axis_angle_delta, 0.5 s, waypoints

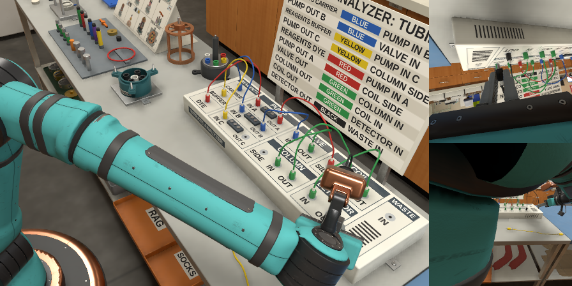R 596 -608 132, 77 30 -56, -36 93 0, 12. Camera 105 -848 769, 48 59 -65, 78 -63 0

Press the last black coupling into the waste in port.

position: 12.7 -3.7 -0.7; rotation: 0.25 -0.40 0.88 24.0; gripper: 0.0
